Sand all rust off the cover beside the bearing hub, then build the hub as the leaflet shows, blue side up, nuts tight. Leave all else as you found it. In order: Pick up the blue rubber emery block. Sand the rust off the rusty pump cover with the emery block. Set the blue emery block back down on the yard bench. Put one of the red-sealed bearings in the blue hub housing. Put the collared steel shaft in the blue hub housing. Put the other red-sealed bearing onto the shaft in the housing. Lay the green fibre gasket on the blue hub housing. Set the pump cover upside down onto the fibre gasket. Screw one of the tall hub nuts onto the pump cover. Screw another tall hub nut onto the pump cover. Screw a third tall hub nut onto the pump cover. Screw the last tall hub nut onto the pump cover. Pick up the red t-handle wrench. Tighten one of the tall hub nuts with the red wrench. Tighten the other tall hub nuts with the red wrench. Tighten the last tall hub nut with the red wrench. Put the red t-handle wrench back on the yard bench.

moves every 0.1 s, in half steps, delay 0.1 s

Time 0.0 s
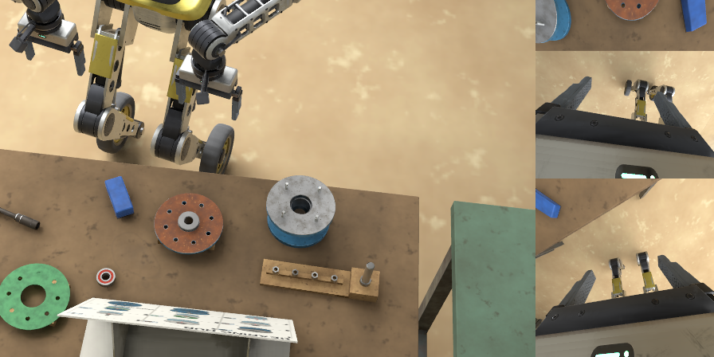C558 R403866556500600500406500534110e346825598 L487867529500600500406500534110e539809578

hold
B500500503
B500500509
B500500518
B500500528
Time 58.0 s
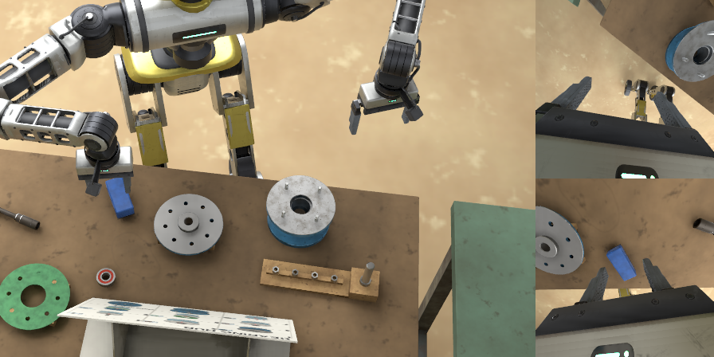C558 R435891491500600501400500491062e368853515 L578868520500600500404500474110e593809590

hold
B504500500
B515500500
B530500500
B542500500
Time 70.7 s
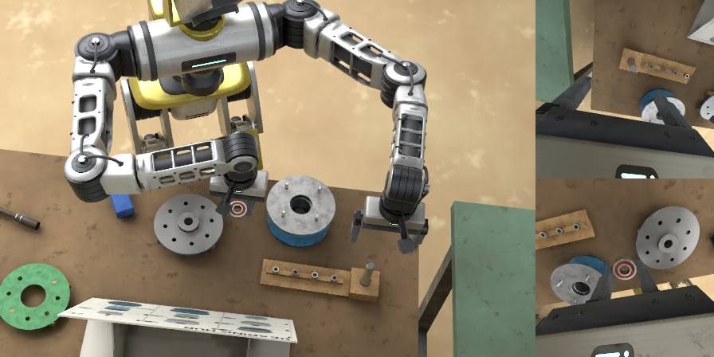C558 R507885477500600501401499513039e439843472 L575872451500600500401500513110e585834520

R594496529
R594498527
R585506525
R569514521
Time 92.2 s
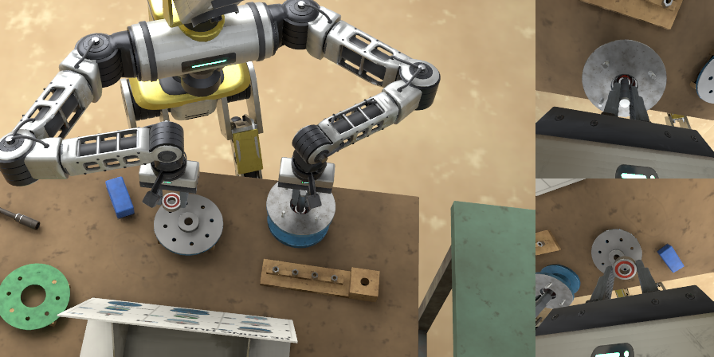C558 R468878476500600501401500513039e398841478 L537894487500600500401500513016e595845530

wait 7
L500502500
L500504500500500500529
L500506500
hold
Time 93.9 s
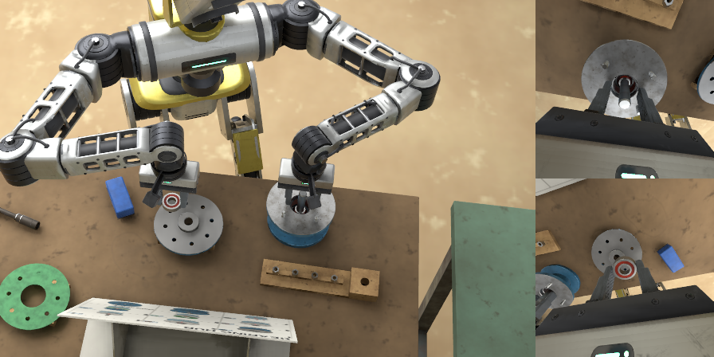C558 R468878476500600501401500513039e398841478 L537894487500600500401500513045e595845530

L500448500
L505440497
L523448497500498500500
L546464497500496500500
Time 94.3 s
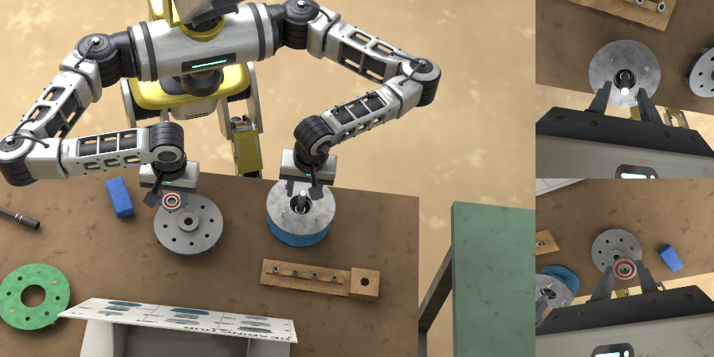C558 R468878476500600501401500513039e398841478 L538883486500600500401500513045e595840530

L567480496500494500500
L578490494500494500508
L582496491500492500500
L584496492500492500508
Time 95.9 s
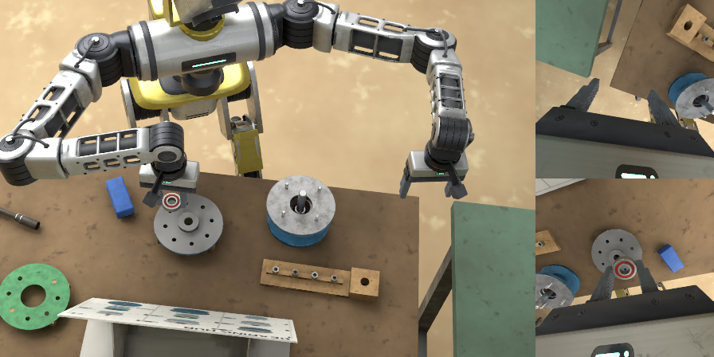C558 R468878476500600501401500513039e398841478 L603875481500600500400500494085e606841550

L517498498500498500500
hold
hold
hold
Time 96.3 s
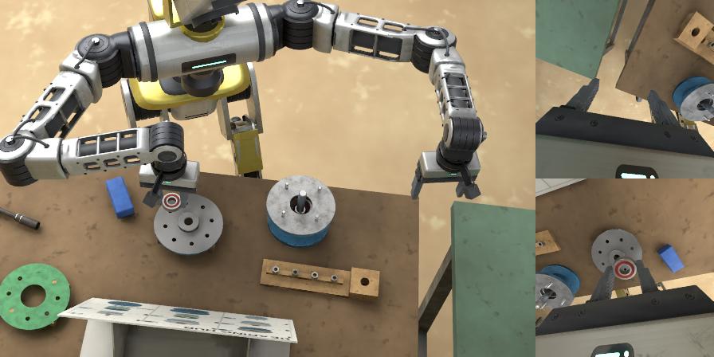C558 R468878476500600501401500513039e398842478 L606875481500600500400500492085e606841550

R517500504e514486495
R539500508e529474491
R560500508
R570500509
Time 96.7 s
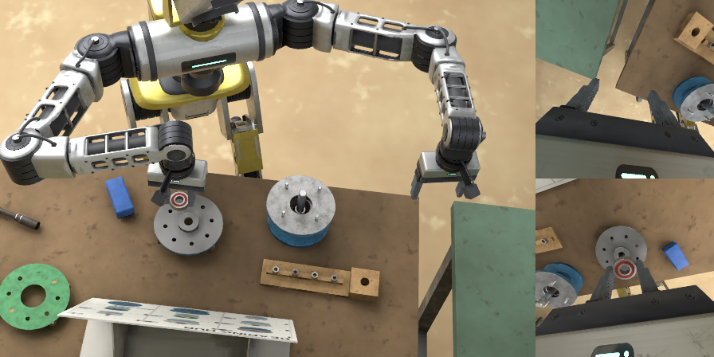C558 R476878478500600501401499513039e405838476 L606875481500600500400500492085e606841550

R580496511
R585496515
R589496514
R589498514e587484497
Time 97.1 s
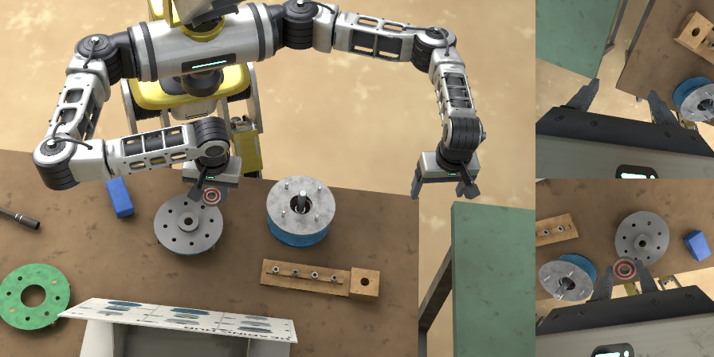C558 R493878480499600501401499513039e423836472 L606875481500600500400500492085e606841550

R587498513
R587498515
R589498514
R589496514
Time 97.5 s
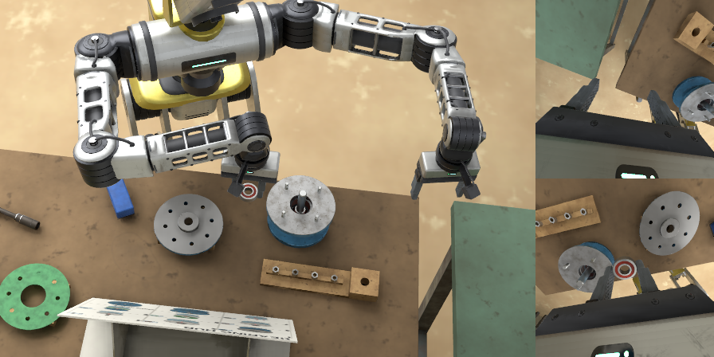C558 R512877483499600501401499513039e442834474 L606875481500600500400500492085e606840550

R587496513
R584500512
R571508511
R559514510
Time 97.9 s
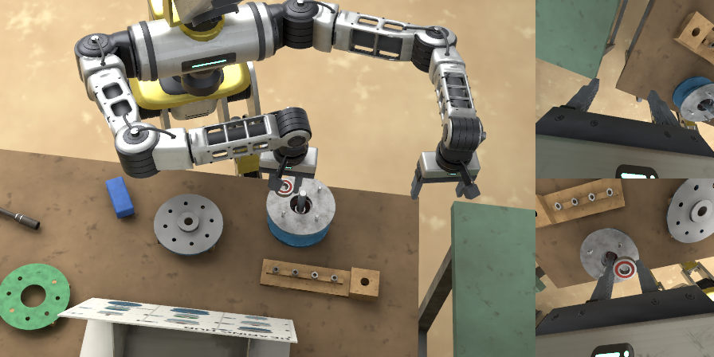C558 R528877485499600501401499513039e456833478 L606875481500600500400500492085e606840550

R546516507
R532512506
R516506502
hold
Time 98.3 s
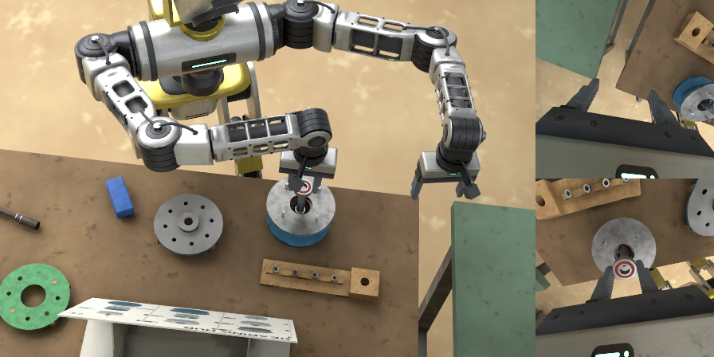C558 R537880487500600501401499513039e465834482 L606875481500600500400500492085e606840550

R500500500
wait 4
R500502500
hold
R500506500
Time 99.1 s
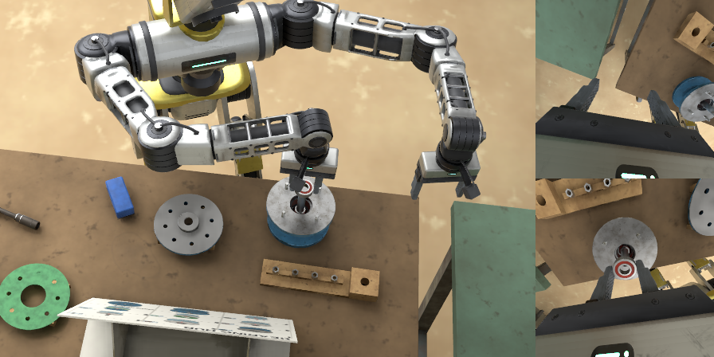C558 R537880487500600501401500513039e466835482 L606875481500600500400500492085e606840550

R500508502
R500512502
R500512502
R500510500
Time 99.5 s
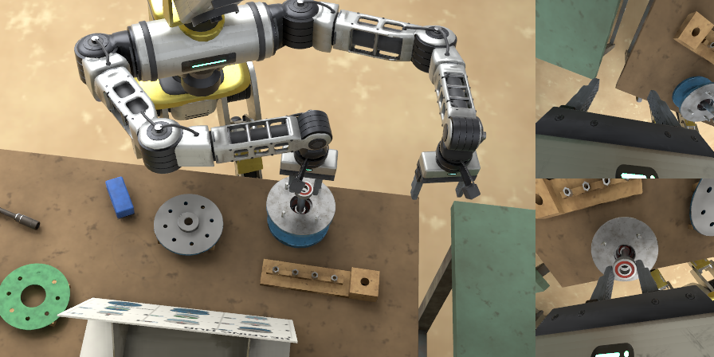C558 R537882487500600501401500513039e466835482 L606875481500600500400500492085e606840550

R500510500
R500510500
R500512502
R500512500
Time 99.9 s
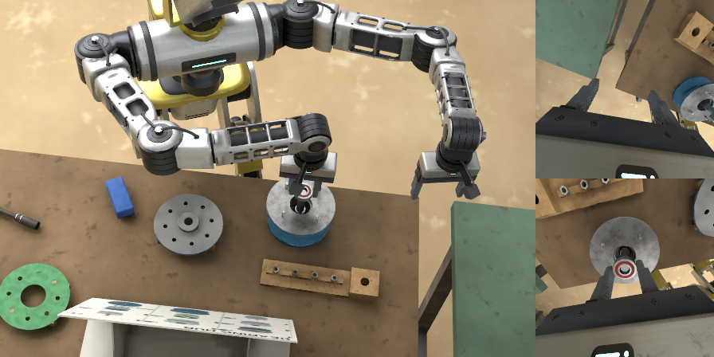C558 R537885487500600501401500513039e465837482 L606875481500600500400500492085e606840550

R500512500
R500512500
R500512500
R500510500
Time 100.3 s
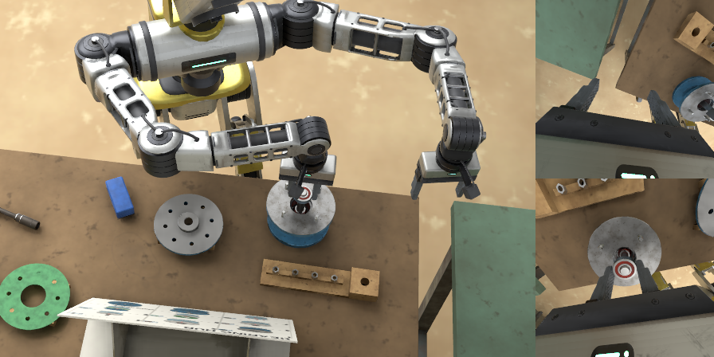C558 R537888487500600501401500513039e465838481 L606875481500600500400500492085e606840550

R500510500
R500512500
R502512500
R502510500
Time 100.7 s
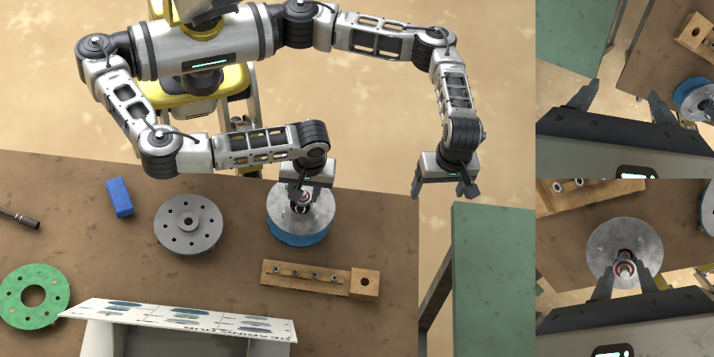C558 R537890487500600501401500513039e465840481 L606875481500600500400500492085e606840550

R502510500
R500510500
R500510500
R500510500
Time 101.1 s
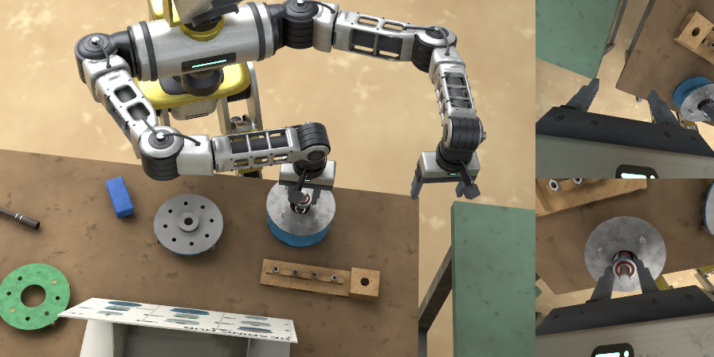C558 R537892487500600501401500513039e465841481 L606875481500600500400500492085e606840550

R500512500
R500510500
R500510502
R500510502
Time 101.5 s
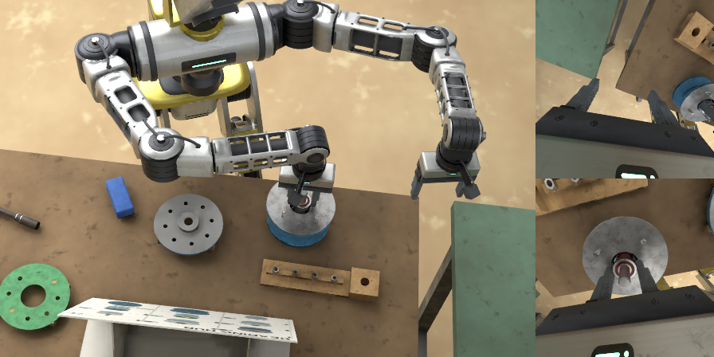C558 R537894487500600501401500513039e465842481 L606875481500600500400500492085e606840550

R500512500
R500510500
hold
hold
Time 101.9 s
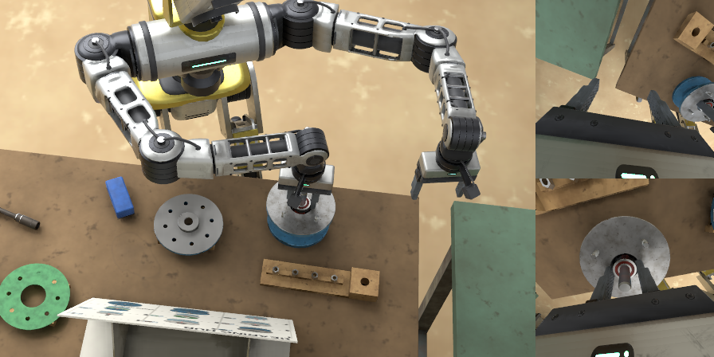C558 R537896487500600501401500513039e465843481 L606875481500600500400500492085e606840550

hold
hold
hold
R500500500
R499498498
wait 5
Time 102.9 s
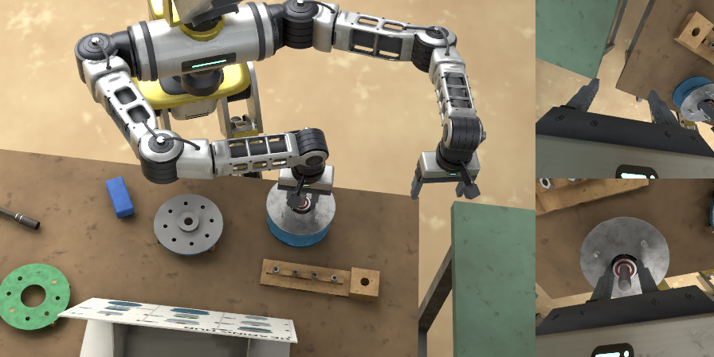C558 R537896487500600501401500513039e465843481 L606875481500600500400500492085e606840550

R500500500500500500514
R500500500500500500510
hold
hold
hold
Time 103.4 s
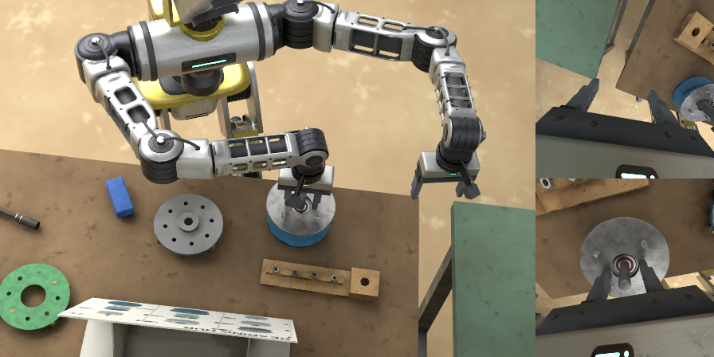C558 R537896487500600501401500513049e465843481 L606875481500600500400500492085e606840550

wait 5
R500480498
R499456498
R496436499
R488432497
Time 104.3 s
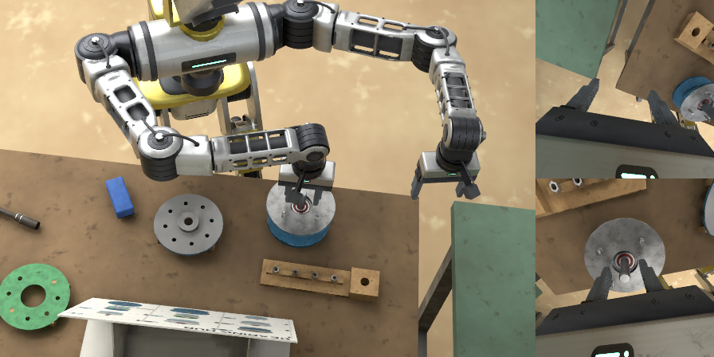C558 R537890487500600501401500513049e465840481 L606875481500600500400500492085e606840550

R463446491
R434468484
R413486477
R405498477500500500504
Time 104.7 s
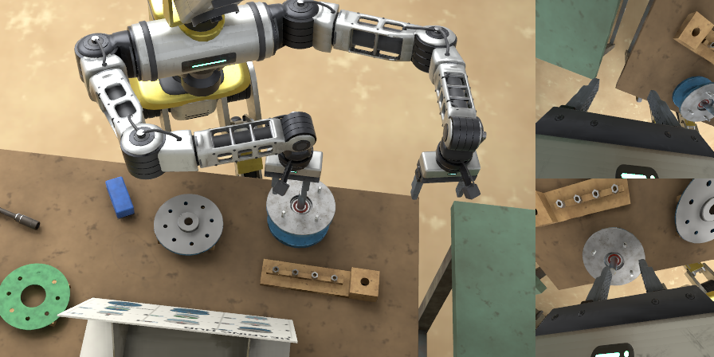C558 R527880484500600501401500513049e458835478 L606875481500600500400500492085e606840550

R400502478
R398504477
R397502475
R399502475
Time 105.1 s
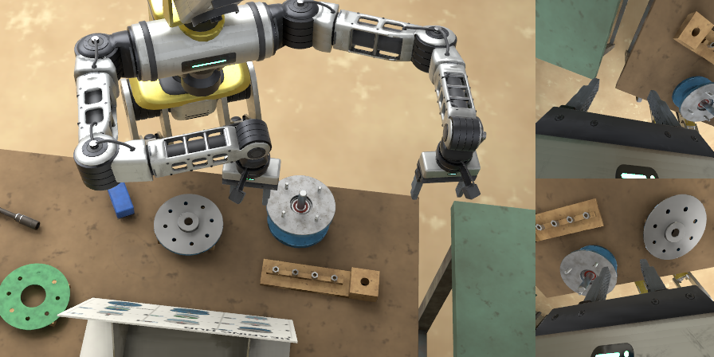C558 R506880479501600500401501513053e437836473 L606875481500600500400500492085e606840550

R401502476
R403502476
R401502474e405504518
R402504472501500502505
